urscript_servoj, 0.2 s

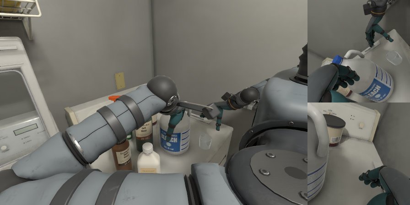R joints 51 110 -86 139 20 -34 103, 334 -326 1033, 19 24 -95, 90 -42 8, 96, tips 15 -12 123, 21 106 124, 4 106 125, -13 107 122, -28 104 102. L joints 81 43 -69 139 68 -65 24, 328 -20 1162, 22 -11 -97, -30 94 -18, 88, tips 15 5 124, 21 -98 125, 4 -98 126, -13 -99 121, -27 -97 106. Torso joints 855. Camera 88 300 1430, 66 -63 -41, -71 -71 -4
servoj([0.8972, 1.9184, -1.4990, 2.4211, 0.3429, -0.5913, 1.7967]) # right
rq_move(0) # right
set_thumb([0.015, -0.012, 0.123]) # right
set_index([0.021, 0.106, 0.124]) # right
set_middle([0.004, 0.106, 0.125]) # right
set_ring([-0.013, 0.107, 0.122]) # right
set_little([-0.028, 0.104, 0.102]) # right
servoj([1.4106, 0.7430, -1.2095, 2.4217, 1.1955, -1.1274, 0.4206]) # left
rq_move(21) # left
set_thumb([0.015, 0.005, 0.124]) # left
set_index([0.021, -0.098, 0.125]) # left
set_middle([0.004, -0.098, 0.126]) # left
set_ring([-0.013, -0.099, 0.121]) # left
set_little([-0.027, -0.097, 0.106]) # left
set_torso([0.855])

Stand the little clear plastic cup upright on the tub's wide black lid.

servoj([0.9440, 1.8809, -1.6052, 2.4296, 0.2031, -0.5772, 1.8113]) # right
servoj([1.4143, 0.7415, -1.2071, 2.4207, 1.1997, -1.1296, 0.4212]) # left
set_little([-0.028, -0.099, 0.105]) # left
set_torso([0.854])
